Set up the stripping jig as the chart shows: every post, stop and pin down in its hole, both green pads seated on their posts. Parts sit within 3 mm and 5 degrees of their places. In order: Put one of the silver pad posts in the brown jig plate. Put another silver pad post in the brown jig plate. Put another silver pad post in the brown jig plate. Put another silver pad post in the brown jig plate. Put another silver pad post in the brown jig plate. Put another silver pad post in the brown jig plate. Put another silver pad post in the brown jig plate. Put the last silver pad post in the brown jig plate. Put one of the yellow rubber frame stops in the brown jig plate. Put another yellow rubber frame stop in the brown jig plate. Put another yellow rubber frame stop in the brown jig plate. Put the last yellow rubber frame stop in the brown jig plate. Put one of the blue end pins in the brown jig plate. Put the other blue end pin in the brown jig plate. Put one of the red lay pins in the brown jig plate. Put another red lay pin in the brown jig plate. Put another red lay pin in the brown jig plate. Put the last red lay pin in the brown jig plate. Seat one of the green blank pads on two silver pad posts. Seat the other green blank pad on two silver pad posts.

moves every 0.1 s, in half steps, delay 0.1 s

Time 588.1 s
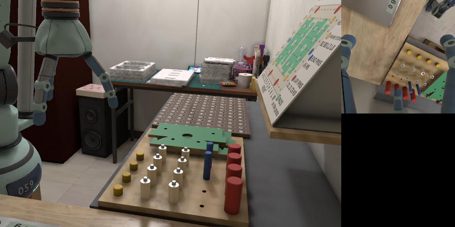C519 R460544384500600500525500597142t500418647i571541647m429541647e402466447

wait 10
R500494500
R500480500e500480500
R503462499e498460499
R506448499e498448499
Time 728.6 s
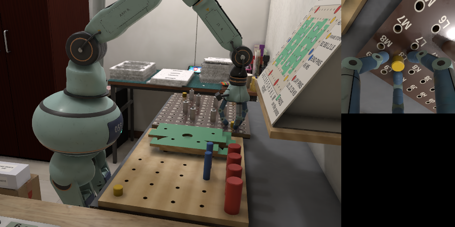C519 R567601520500600500492500600036t500474646i522513646m477513646e504479525

R500476500
R490460486
R471452464
R453456440m501500500
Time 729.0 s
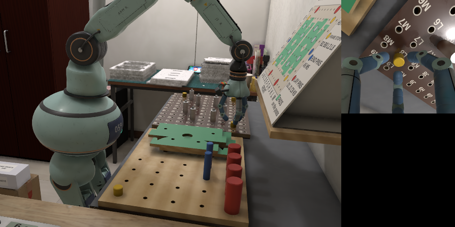C519 R565595518500600500492500600036t500474646i522513646m477513646e501476524

R438470423
R435484413
R434492408
R434496408
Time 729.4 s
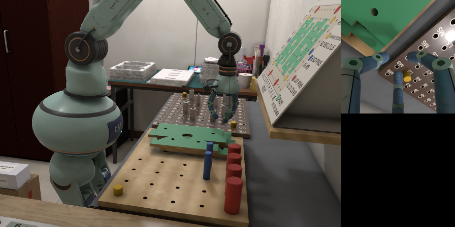C519 R552589500500600500492500600035t500474646i522513646m478513646e492467517

R435498411
R433500412
R433504412
R435504413
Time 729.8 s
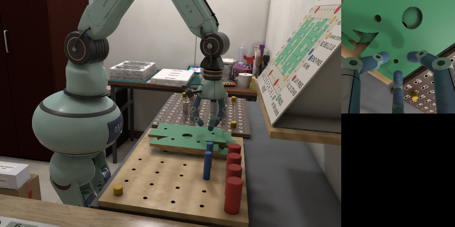C519 R537589481500600500492500600035t500474646i522513646m478513646e484463508

R435504413
R435504413
R433502412
R435498411
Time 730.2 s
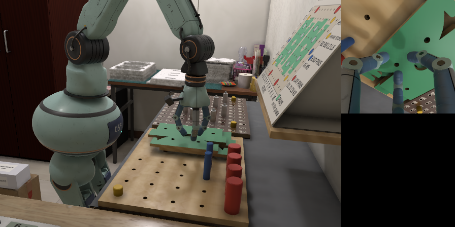C519 R523589461500600500492500600035t500474646i522513646m478513646e478462499

R435496411
R437498415
R437500415
R435500413
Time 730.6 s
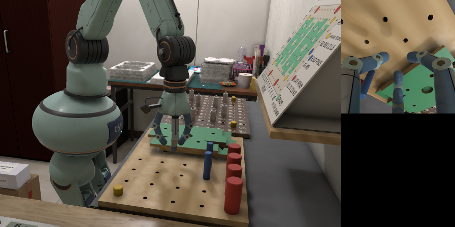C519 R508589442500600500492500600035t500474646i522513646m478513646e472463490

R435500413
R435502411
R435504411
R436504412
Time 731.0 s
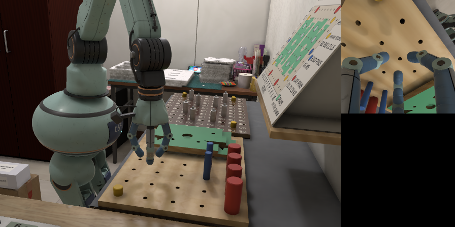C519 R493589423500600500492500600035t500474646i522513646m478513646e466466480

R444508422
R451512433
R462518448
R475520466
